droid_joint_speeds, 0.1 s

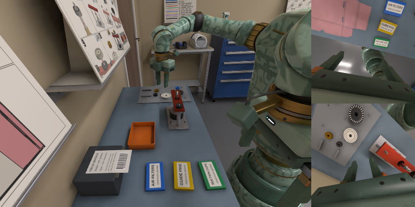R joints 117 46 -109 102 -110 97 -24, 506 -233 132, 1 0 -100, -75 66 -1, 36. L joints 102 69 -74 136 -122 127 -156, 346 272 188, 0 0 -100, 0 -100 0, 110. Torso joints 281. Base. Camera 531 438 434, 2 -85 -53, -100 1 -4

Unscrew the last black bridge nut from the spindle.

[-0.09, -0.23, 0.36, 0.15, -0.09, 0.28, 2.52, 0.67, 0.00, 0.00, 0.00, 0.01, 0.00, 0.00, 0.00, 0.00, 0.000, 0.000, 0.000, 0.00]
